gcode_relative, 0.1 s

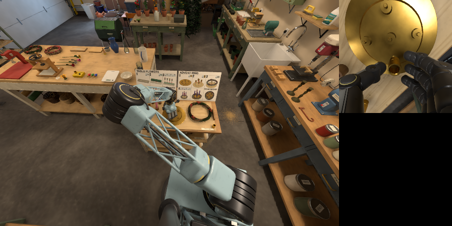R 575 357 81, 0 0 -100, -72 -70 0, 39, tips 0 -32 176, 30 25 177, 0 30 179, -30 25 177. Camera 10 221 965, 55 13 -83, 23 -97 0

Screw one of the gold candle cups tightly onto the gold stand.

G91 G1 X0.6 Y-0.7 Z-0.8 A0.0 B0.1 C9.4 S42.6
M100 (thumb) 0.0 2.4 0.0
